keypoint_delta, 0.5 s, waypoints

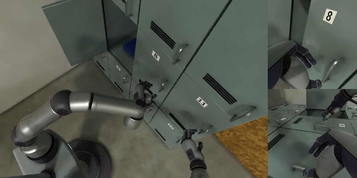R 357 912 117, 62 58 53, -65 0 76, 42, tips 17 22 137, 25 81 138, 6 81 138, -15 82 134. L 153 912 365, 69 65 33, 44 0 -90, 42, tips 16 -22 136, 25 -81 138, 6 -81 138, -15 -81 134. Camera 1931, 6 92 38, 100 -6 0

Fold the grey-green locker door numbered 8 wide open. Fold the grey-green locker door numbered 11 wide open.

R540518528492499511511499489t501509499i499492500m500492500r501490500 L550520520494500512507499486t501492500i499508500m500510500r501508500
